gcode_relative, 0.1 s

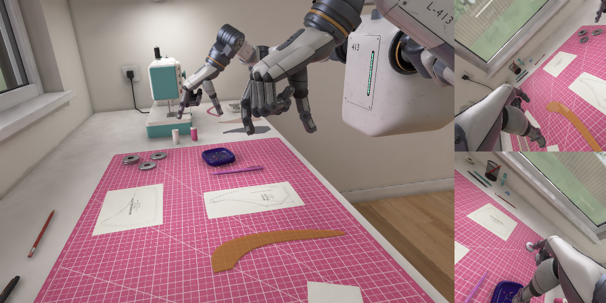R 521 -104 177, 0 0 -100, 100 0 0, 72, tips 15 -12 123, 16 105 124, 6 44 75, -10 40 66, -22 39 60. L 419 322 254, 0 0 -100, -99 16 0, 52, tips 15 1 125, 15 -89 124, 6 -44 75, -10 -40 66, -22 -39 60. Camera 550 739 391, -11 -92 -37, -99 14 -6

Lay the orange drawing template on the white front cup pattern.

T2 G91 G1 X2.1 Y-5.4 Z-18.3 A0.1 B0.0 C-6.0 S43.2
T2 M100 (index) 1.1 3.2 -3.0
